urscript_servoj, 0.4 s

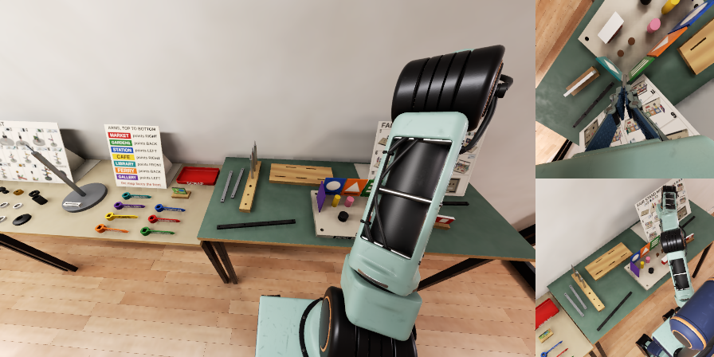R joints 13 37 -34 75 20 74 -17, 500 -317 184, 0 0 -100, 50 86 0, 3. Torso joints 281. Base. Camera 1 140 618, 70 4 -72, 6 -100 0
servoj([0.2223, 0.6388, -0.5996, 1.3121, 0.3528, 1.2979, -0.2953])
rq_move(249)
set_torso([0.281])
set_base([0.000, 0.000, 0.0000])

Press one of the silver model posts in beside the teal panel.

servoj([0.2286, 0.6548, -0.5952, 1.2890, 0.3575, 1.3046, -0.2924])
rq_move(255)
